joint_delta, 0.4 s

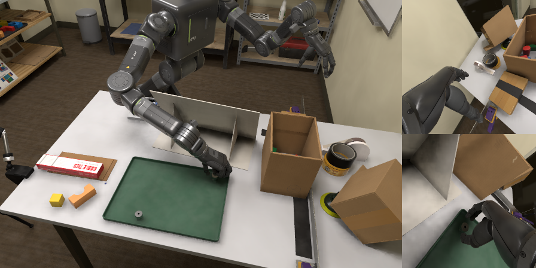R joints 55 63 -61 73 100 -49 -43, 533 -418 43, 0 0 -100, 78 62 0, 41, tips 15 20 124, 23 76 125, 6 77 125, -10 40 66, -22 39 60. L joints 70 -1 -22 79 11 -107 23, 621 82 305, 0 0 -100, -100 0 0, 96, tips 15 12 123, 21 -106 124, 4 -106 125, -13 -107 122, -28 -104 102. Torso joints 260. Base. Camera 926 -990 871, -47 57 -67, 76 65 2

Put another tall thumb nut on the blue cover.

R488492501488502511487497t500501500i501498500m500496500r500500499l501501499 B500500500
